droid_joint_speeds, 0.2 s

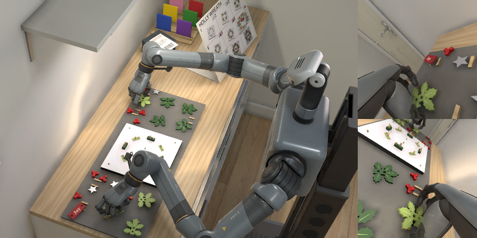R joints 52 46 -35 73 83 -78 -47, 669 -238 24, -1 -13 -99, 33 93 -13, 30, tips 17 15 108, 27 78 109, 6 44 75, -13 40 67. L joints 33 51 -43 106 15 -106 93, 591 314 25, 1 17 -99, -58 -80 -14, 29, tips 18 -15 108, 27 -78 109, 6 -44 75, -13 -41 67. Torso joints 554. Base. Camera 241 1154 1486, 12 -67 -73, -96 -26 7

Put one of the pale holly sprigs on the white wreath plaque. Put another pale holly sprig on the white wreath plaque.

[-0.04, -0.01, -0.01, 0.00, -0.02, 0.04, -0.02, 0.69, 0.000, 0.000, 0.000, 0.000, 0.000, 0.000, 0.000, 0.000, 0.000, 0.000, 0.000, 0.000, -0.04, -0.01, -0.02, -0.02, -0.04, 0.04, 0.03, 0.70, 0.000, 0.000, 0.000, 0.000, 0.000, 0.000, 0.000, 0.000, 0.000, 0.000, 0.000, 0.000, 0.000, 0.000, 0.000, 0.00]
